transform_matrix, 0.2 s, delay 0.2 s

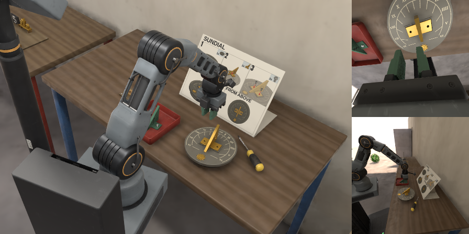R 483 -142 1029, 1 0 -100, -30 -95 0, 25. Base. Camera -570 -413 1982, 69 27 -67, 39 -92 3
matrix: 0.953 -0.302 0.010 0.483 -0.301 -0.953 -0.002 -0.142 0.010 -0.001 -1.000 1.029; gripper: 0.025
base: 0.000 0.000 0.000

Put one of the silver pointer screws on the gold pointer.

matrix: 0.672 -0.740 0.002 0.481 -0.740 -0.672 0.005 -0.033 -0.003 -0.005 -1.000 1.056
